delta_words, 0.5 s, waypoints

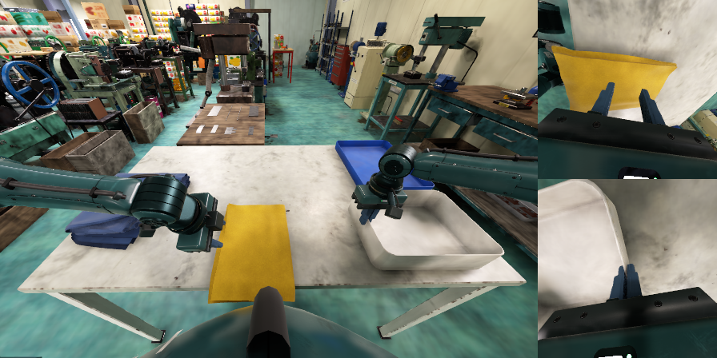R 285 432 328, 0 100 0, -100 0 0, 3. L -125 391 257, 18 93 34, -1 -34 94, 44. Base. Head 0 40. Camera 504, 0 64 77, 100 0 0

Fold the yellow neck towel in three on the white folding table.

R left 65 tipaway 0 close 2 L right 0 B500500500 E501500
